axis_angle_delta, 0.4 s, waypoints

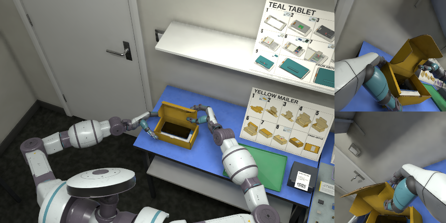R 843 -130 933, 6 94 -34, 100 -6 0, 46, tips 21 25 153, 30 91 155, 6 91 155. L 771 31 839, -6 -94 -34, -100 6 -1, 119, tips 22 13 151, 29 -136 149, 6 -131 155. Base. Camera -277 -493 2487, 56 25 -79, 34 -94 -6

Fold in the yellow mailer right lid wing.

right position: -1.8 -1.2 0.1; rotation: -0.07 -0.07 1.00 0.5; gripper: 4.4; thumb: 0.0 0.1 0.1; index: 0.0 0.0 0.0; middle: -0.1 0.0 0.0
left position: 0.0 0.0 -0.1; rotation: 0.71 0.66 -0.24 0.3; gripper: 11.0; thumb: -0.2 -1.6 0.2; index: 0.0 1.4 0.4; middle: -0.1 1.8 0.1
base: 0.0 0.0 0.0
